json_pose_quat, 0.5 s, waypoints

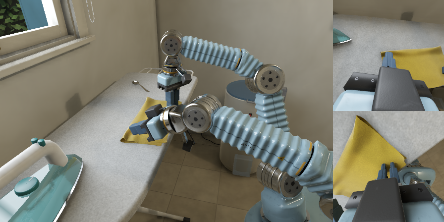R 306 -515 893, 1 -3 -100, -98 -19 0, 12. L 496 -393 923, 47 -76 -45, -85 -53 0, 0. Camera 663 128 1279, -40 -78 -49, -88 48 -4
{"right": {"position": [0.306, -0.515, 0.893], "rotation": [0.010, 0.771, -0.637, 0.014], "gripper": 0.012}, "left": {"position": [0.496, -0.393, 0.923], "rotation": [0.254, 0.746, -0.413, 0.456], "gripper": 0.000}}

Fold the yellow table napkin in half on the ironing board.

{"right": {"rotation": [0.011, 0.771, -0.637, 0.014]}, "left": {"position": [0.504, -0.400, 0.907]}}
